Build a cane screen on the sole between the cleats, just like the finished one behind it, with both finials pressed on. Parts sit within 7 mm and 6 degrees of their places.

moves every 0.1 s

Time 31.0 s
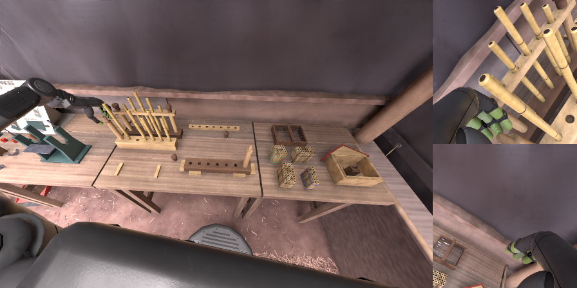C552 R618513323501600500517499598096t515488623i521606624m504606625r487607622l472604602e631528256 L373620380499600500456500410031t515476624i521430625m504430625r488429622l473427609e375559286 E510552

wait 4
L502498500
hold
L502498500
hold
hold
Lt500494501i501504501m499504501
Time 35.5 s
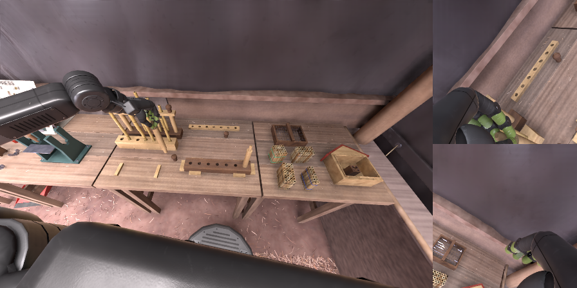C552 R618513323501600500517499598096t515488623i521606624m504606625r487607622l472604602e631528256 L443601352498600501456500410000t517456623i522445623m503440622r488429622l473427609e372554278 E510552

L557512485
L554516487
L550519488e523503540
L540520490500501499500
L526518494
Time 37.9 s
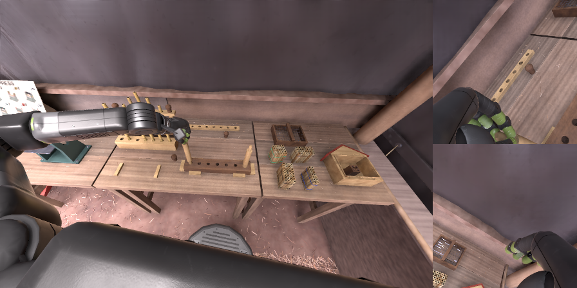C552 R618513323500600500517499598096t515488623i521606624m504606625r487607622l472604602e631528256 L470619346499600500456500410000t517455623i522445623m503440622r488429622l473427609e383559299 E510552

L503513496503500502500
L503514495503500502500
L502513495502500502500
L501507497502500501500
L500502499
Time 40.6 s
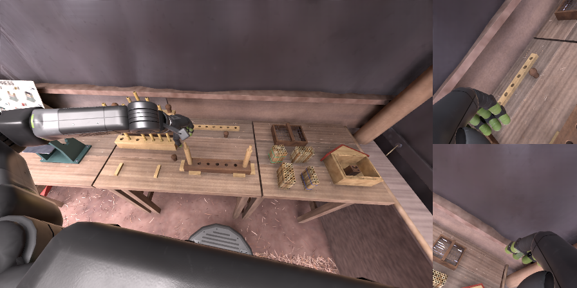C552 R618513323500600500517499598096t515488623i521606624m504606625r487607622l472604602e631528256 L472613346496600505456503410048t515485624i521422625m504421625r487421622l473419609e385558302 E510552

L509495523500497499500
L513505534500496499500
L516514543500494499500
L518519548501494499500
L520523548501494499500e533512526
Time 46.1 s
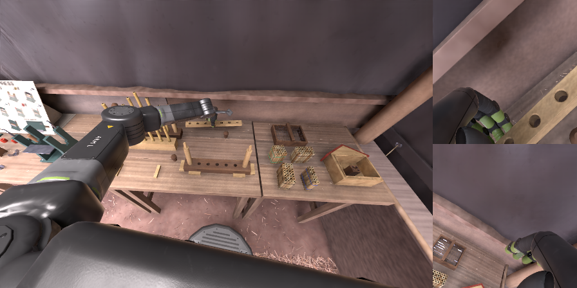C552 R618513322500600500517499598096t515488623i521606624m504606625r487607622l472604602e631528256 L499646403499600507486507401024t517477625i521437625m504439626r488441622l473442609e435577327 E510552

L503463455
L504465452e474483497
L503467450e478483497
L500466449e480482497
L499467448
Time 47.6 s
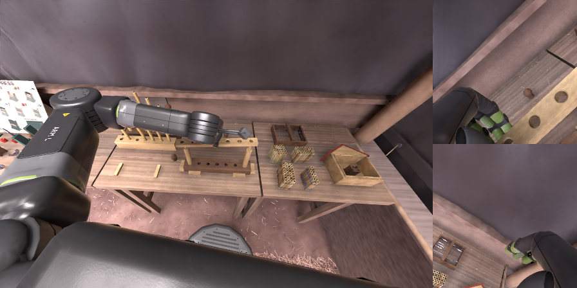C552 R618513323500600500517499598096t515488623i521606624m504606625r487607622l472604602e630528256 L503614343499600507486507401024t515477625i520437625m504439626r487441622l473443609e419563326 E510552

L499499499
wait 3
L498499499
hold
Lt498469490m500510496r501506498
hold
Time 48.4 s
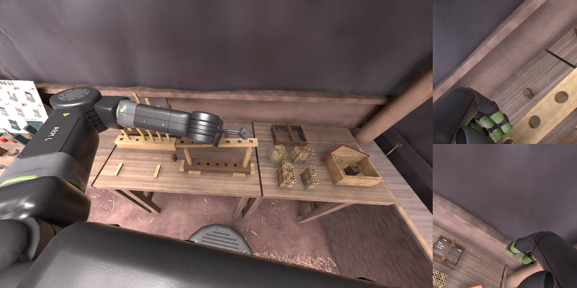C552 R618513323500600500517500598096t515488623i521606624m504606625r487607622l472604602e631528256 L503614343499600507485506401024t515477625i520437625m504439626r487441622l473443609e420563326 E510552

hold
Re502497498 L500498501499502501500
L502498503499503502500
L504498504499504502500
L504500503498503502500
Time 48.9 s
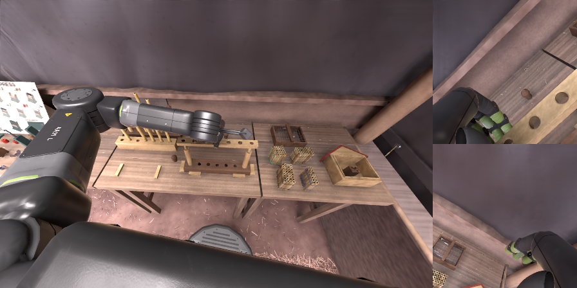C552 R618515323500600500517499598096t515488623i521606624m504606625r487607622l472604602e631529256 L504615344497600505482505402024t515477625i520437625m504439626r487441622l473443609e420563326 E510552

L502498502499502501500
hold
hold
L498502499
L498506500501499499500
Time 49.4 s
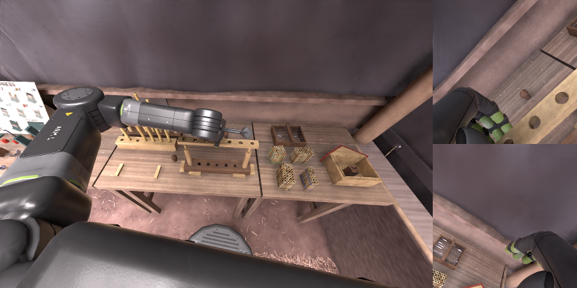C552 R618515323500600500517499598096t515488623i521606624m504606625r487607622l472604602e631529256 L505616345496600505480504402024t515477625i520437625m504439626r487441622l473443609e421563327 E510552

L498508500
L498507499
L498506499
L498506499
L498508499
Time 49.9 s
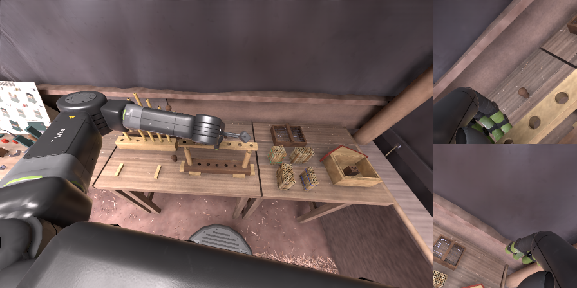C552 R618515323500600500517500598096t515488623i521606624m504606625r487607622l472604602e631529256 L505620345497600505481504402024t515477625i520437625m504439626r487441622l473443609e421566326 E510552

L498509498
L499509498
L499509498
L499510499
L499509499
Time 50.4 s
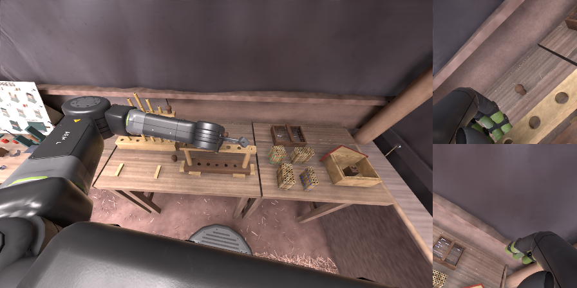C552 R618515323500600500517499598096t515488623i521606624m504606625r487607622l472604602e631529256 L505625345497600505481504402024t515477625i520437625m504439626r487441622l473443609e421569326 E510552

L499505499
L499501499
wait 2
Lt499484497i501508498m500505498r500503499
Lt501500500i500501500m500501500r500501500
Lt500501500i500499500m500499500r500499500l500499500
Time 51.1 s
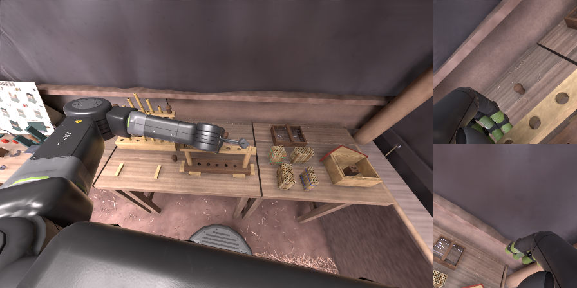C552 R618515323500600500517499598096t515488623i521606624m504606625r487607622l472604602e631529256 L505626345497600505481504402026t515479625i521437626m504439626r487441622l473443609e421570326 E510552

Lt500501500i499498500m500498500r500498500l500498500
Lt499501500i500497500m500497500r500497500l500497500
Lt499502500i500497500m500497500r500497500l500496500
Lt500505499i500492500m500489500r500488500l501491500
Lt500508499i500488500m500487499r500483499l500485501
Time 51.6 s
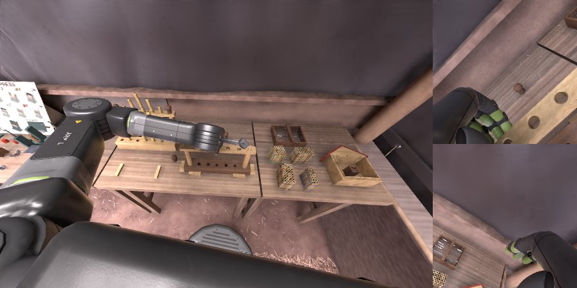C552 R618515323500600500517500598096t515488623i521606624m504606625r487607622l472604602e631529256 L505626345497600505481504402034t514482625i520432626m504434626r487436622l473437609e421570325 E510552

Lt501505499m500487499l500487501
Lt500501500i501493500l500488500
Ll500492499
Li501499500
L499496499t500499500
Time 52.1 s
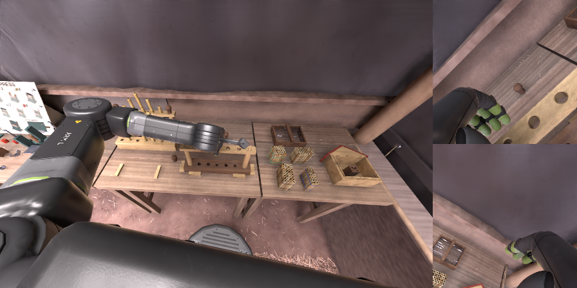C552 R618515323500600500517499598096t515488623i521606624m504606625r487607622l472604602e631529256 L505626345497600505481504402050t515486624i521421626m504421625r487421621l473420610e421570325 E510552

L499491500e501491502
L499484500
L499478500
L500476502
L501479507
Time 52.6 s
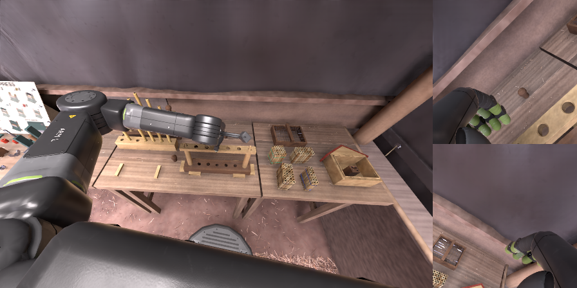C552 R618514323500600500517500598096t515488623i521606624m504606625r487607622l472604602e631529256 L505618345497600505481505402049t515485624i521421626m504421625r487421621l473419609e421565326 E510552

L503489518499500500500
L506501532
L508513544499500499500e510505502
L511522549499500499500e516506504
L512527551499500499500
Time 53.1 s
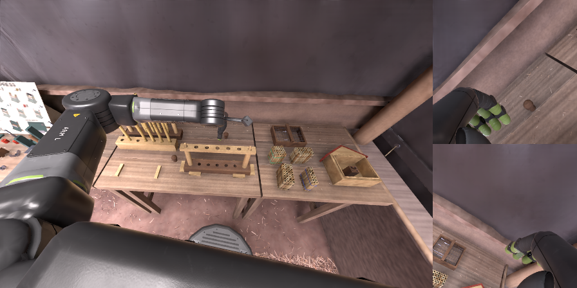C552 R618515323500600501517499598096t515488623i521606624m504606625r487607622l472604602e631529256 L509621362497600503481502402049t515485624i521421626m504421625r487421621l473419609e425565327 E510552

L513528550499500499500
L512527550
L512529548499500499500
L511532546
L509537541e536517500
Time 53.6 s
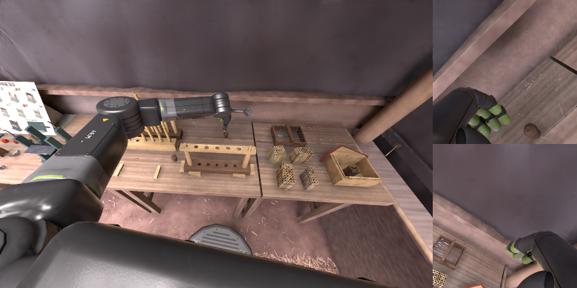C552 R618514322500600500517499598096t515488623i521606624m504606625r487607622l472604602e631529256 L516635387498600500481499402049t515485624i521421626m504421625r487421621l473419609e439572329 E510552

L506535531
L503527519501500499500
L501517508
hold
hold
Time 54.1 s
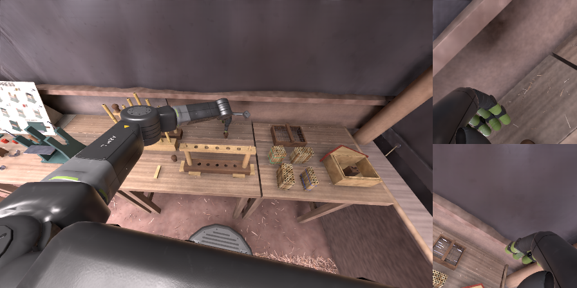C552 R617514322500600500517499598096t515488623i521606624m504606625r487607622l472604602e631529255 L518647396499600500481500402049t515485624i521421626m504421625r487421621l473419609e448578328 E510552

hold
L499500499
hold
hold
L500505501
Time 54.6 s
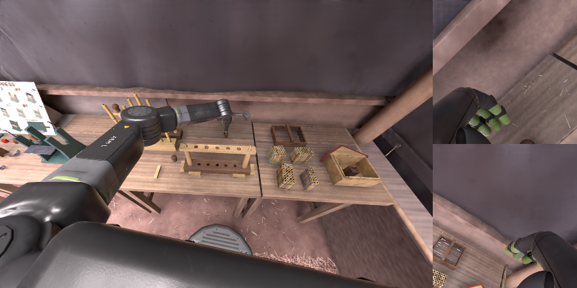C552 R617514322500600500517499598096t515488623i521606624m504606625r487607622l472604602e631529256 L518648396499600500481500402049t515485624i521421626m504421625r487421621l473419609e449578328 E510552

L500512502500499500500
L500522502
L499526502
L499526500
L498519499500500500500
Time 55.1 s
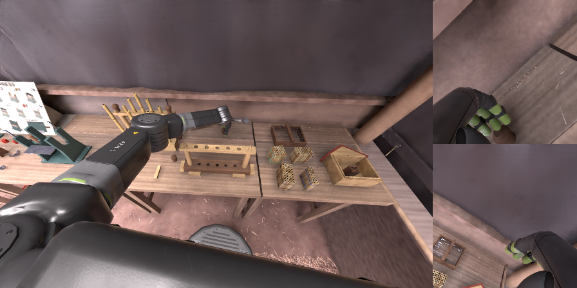C552 R617514322500600500517499598096t515488623i521606624m504606625r487607622l472604602e631529255 L518658397498600500482499402049t515485624i521421626m504421625r487421621l473419609e454584326 E510552

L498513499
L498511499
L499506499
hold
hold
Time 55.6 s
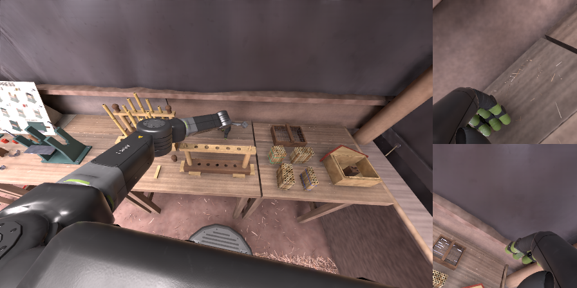C552 R617514322500600500517499598096t515488623i521606624m504606625r487607622l472604602e631529256 L518663397498600500482499402049t515485624i521421626m504421625r487421621l473419609e456587324 E510552

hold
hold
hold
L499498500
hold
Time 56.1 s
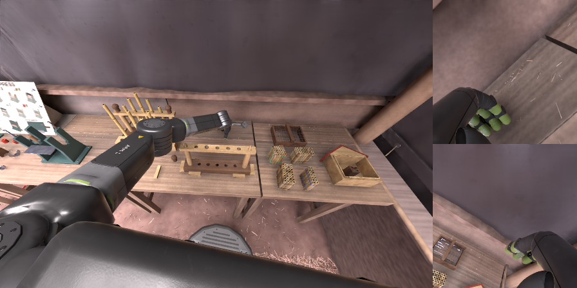C552 R617514322500600500517499598096t515488623i521606624m504606625r487607622l472604602e631529256 L518663397498600500482499402049t515485624i521421626m504421625r487421621l473419609e456587324 E510552

hold
hold
L499491499
L499482498e494488505
L499471499
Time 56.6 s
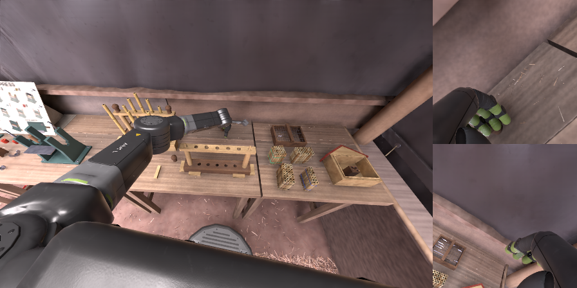C552 R617515322500600500517500598096t515488623i521606624m504606625r487607622l472604602e631529255 L518659397498600500481500402049t515485624i521421626m504421625r487421621l473419609e454585325 E510552

L499467499
L498471500
L499477499
L499487499
hold
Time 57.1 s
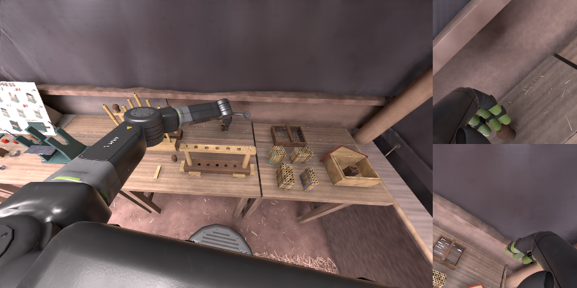C552 R617515322500600500517499598096t515488623i521606624m504606625r487607622l472604602e631529255 L518648397498600500482499402049t515485624i521421626m504421625r487421621l473419609e450579328 E510552

hold
L499491500
L499483503501500500500
L494480514503500499500
L489486525505500499500
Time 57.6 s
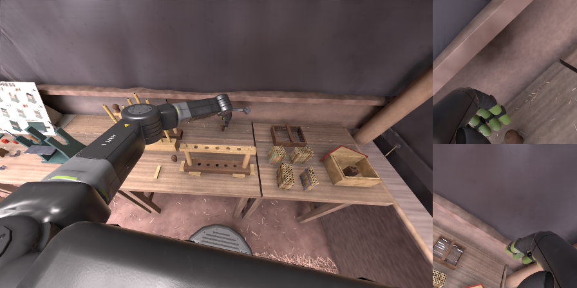C552 R617515322500600500517499598096t515488623i521606624m504606625r487607622l472604602e631529255 L517643401499600502482502402049t515485624i521421626m504421625r487421621l473419609e450577328 E510552

L486496532507500499500
L488506531507500499500
L491515520505500499500
L495518508
L498512501
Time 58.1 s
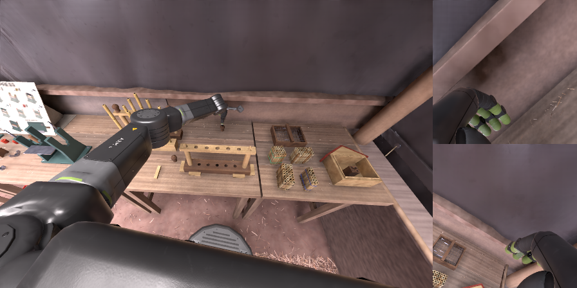C552 R617515322500600500517500598096t515488623i521606624m504606625r487607622l472604602e631529255 L513647412500600509482509402049t515485624i521421626m504421625r487421621l473419609e455580327 E510552

hold
L498499499
hold
hold
hold
L499505499
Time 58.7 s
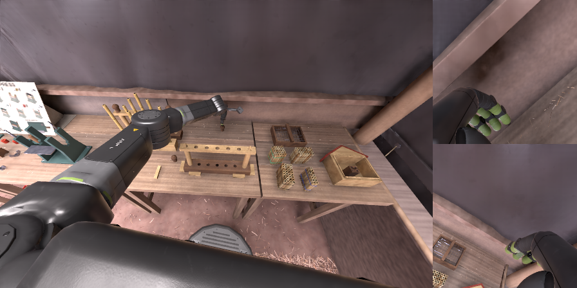C552 R617515322500600500517499598096t515488623i521606624m504606625r487607622l472604602e631529255 L513648412500600510482510402049t515485624i521421626m504421625r487421621l473419609e455581327 E510552

L499512498
L499520497e510508496
L499524497e513510494
L499523497
L500518497
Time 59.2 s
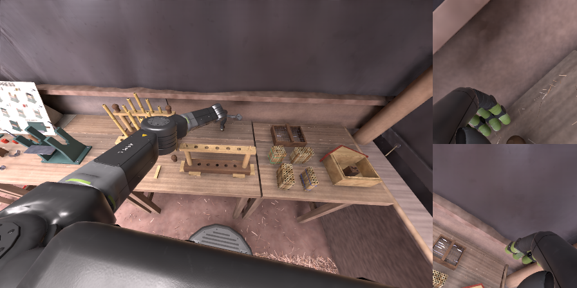C552 R617515322500600500517500598096t515488623i521606624m504606625r487607622l472604602e631529255 L513659411500600510482510402049t515485624i521421626m504421625r487421621l473419609e460585325 E510552

L499513498
L499511498
L498505499
hold
hold
Lt500497500i500503500m500503500r501503500l500502500
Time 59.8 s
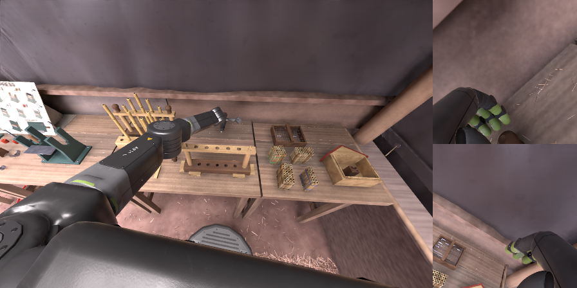C552 R617515322500600500517499598096t515488623i521606624m504606625r487607622l472604602e631529255 L513663411500600510482510402049t515485624i521421626m504421625r487421621l473419609e463587323 E510552

Lt500491500i500509500m500508500r501508500l500508500
Lt500488500i500513500m500512500r500512500l500511500
Lt500489500i500513500m500512500r500512500l500511500
Lt500490500i500507500m500511500r500510500l500510500
Lt500497500i500506500m500505500r500505500l500505500
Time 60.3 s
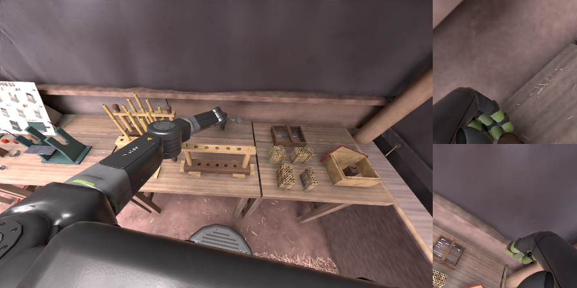C552 R617515322500600500517499598096t515488623i521606624m504606625r487607622l472604602e631529255 L513663411500600510482510402023t515473625i521435626m503434626r488436621l473433609e463587323 E510552

L499498499t500497499i500504499m500501500r500505500l500506500
L498491498t501486496i499509497m501503498l500504500
L498480497t503476491i499513495m501505497r500503500
L500466492t503475491i499513495m501506497
L504458485t503478492e468477511
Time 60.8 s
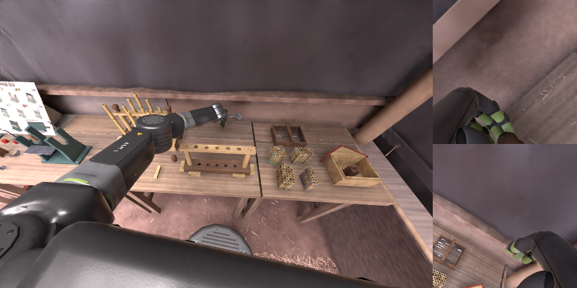C552 R617515322500600500517500598096t515488623i521606624m504606625r487607622l472604602e631529255 L513654409500599510482510402020t515470623i521436626m504433625r488440621l473438609e456584325 E510552

L509456473t502482494i499513496e469476510
L513458464t502480493i499515495m500508497e472479506
L515462457t502477492i499516495m500509497e479482505
L516465455t502478492e484484503
L516467454i499515495e491485503
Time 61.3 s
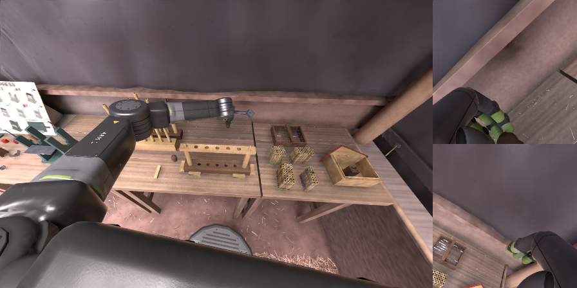C552 R618515322500600500517500598096t515488623i521606624m504606625r487607622l472604602e631529255 L520636393500599511482511402020t515470623i521437626m503434625r488441621l473438609e443574329 E510552

L516468454t503479493i499514495e496485503
L516468454
L517469452t502480493m501508497
L518469451i499513496
L517469450
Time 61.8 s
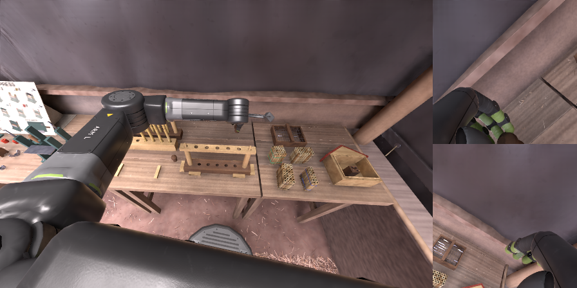C552 R618514322500600500517500598096t515488623i521606624m504606625r487607622l472604602e631529256 L529619368500599511482511402020t515470624i522437625m504434625r488441621l473438609e443568330 E510552

L516471452t502481494e516487502
L516473452e519486502
L516476454e522489501
L515482455e523495500
L511489465e518496500
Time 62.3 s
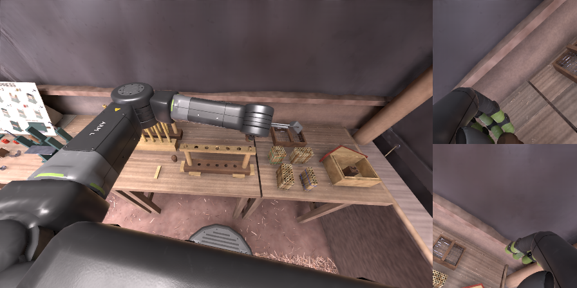C552 R617515323500600500517499598096t515488623i521606624m504606625r487607622l472604602e631529256 L537608345501599511482510402020t515471624i522437626m504434625r488441621l473438609e451563331 E510552

L506497476
L502500488t502485495i499510496m501506497
Lt501488497i499508497m501505498
hold
Lt501486496i499509497m500506498
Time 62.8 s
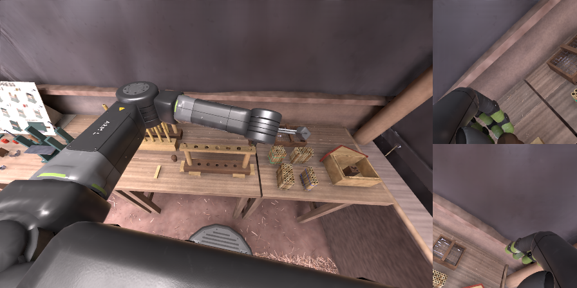C552 R617515323500600500517500598096t515488623i521606624m504606625r487607622l472604602e631529256 L538608341500599510482510402021t515471624i521437625m504434625r488441621l473438609e454562331 E510552

Lt502484495
L500500499t502482495i499512497m500508498r500502500l500502500
L501501500498500501500
L502504501496500503500
L502505501496500503500
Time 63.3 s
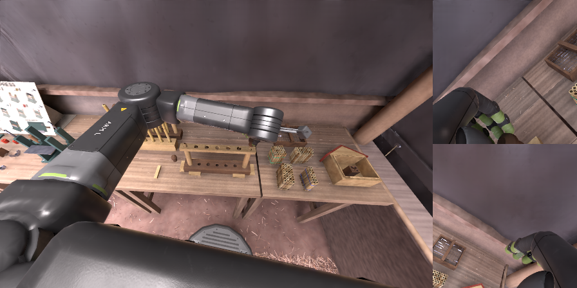C552 R617515323500600500517499598096t515488623i521606624m504606625r487607622l472604602e631529256 L539609341498600507482507402020t515471624i521438626m504435625r488442621l472440609e455563331 E510552

L501506500497500502500t502483495i499510497
L500507499t501485495i499509497m501507497
L499508499t501486496
L499508498m500506497
L499509499500500500500m500506498
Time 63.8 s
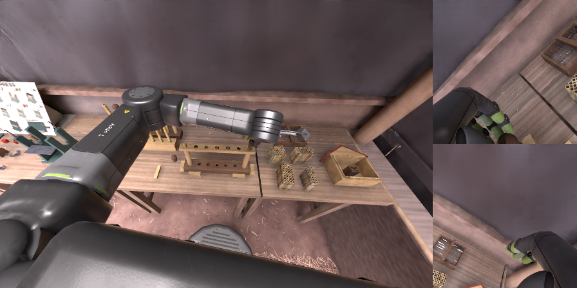C552 R617515323500600500517499598096t515488623i521606624m504606625r487607622l472604602e631529256 L540613341497600505481504402020t515472624i521438625m504435624r488443621l472440609e456565330 E510552

L498512498t501483495
L498513499t502479493i500511496m501507498
L498509500t501481494i500509497
L498509500t501480494i500510497m501509497
L497509499t501477492i499512496
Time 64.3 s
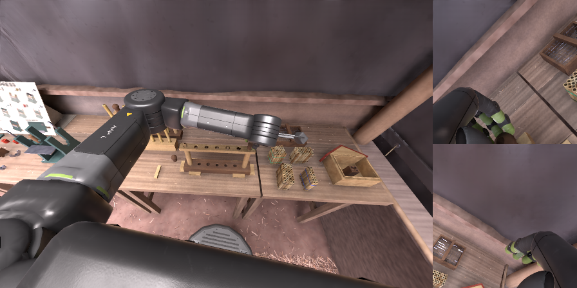C552 R617515323500600501517499598096t515488623i521606624m504606625r487607622l472604602e631529256 L540617342497600505482504402019t516470624i522439625m504434625r488443621l472440609e457567331 E510552

Li499513496m501511497
hold
Lt502479493i498512496
Lt501484495i499508497m500509497
L498502499t500495499i499503499m500503499
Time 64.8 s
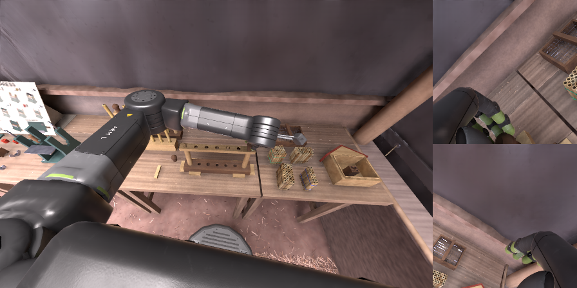C552 R617515323500600500517499598096t515488623i521606624m504606625r487607622l472604602e631529256 L540618341497600505482504402019t515470623i522439625m504433626r488443621l472440609e456567330 E510552

L498501499t500501500i501499500m500499500r500499500l500499500
L499500499t500501500i500498500r500498500l500498500
L499498499t500502500i500498500m500498500r500497500l500497500
L498493499t500502500i500497500m500498500r500497500l500497500
L498487498t500506500i500493500m500495499r500493500l500493500
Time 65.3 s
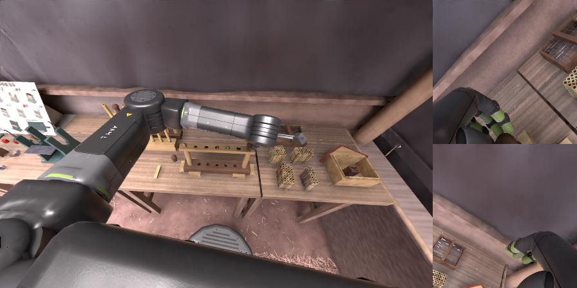C552 R617515323500600500517500598096t515488623i521606624m504606625r487607622l472604602e631529256 L539616341496600504481504402025t515473624i522436625m504430626r488439621l472437609e456567330 E510552

L498481499t500511500i500487500m500490499r500485500l500485500e500486502
L499477500t500511500i499487500r500486500l501486500
L494478501r500489500l500487500
L487482502i499496500r500493500
L471489505500499500500
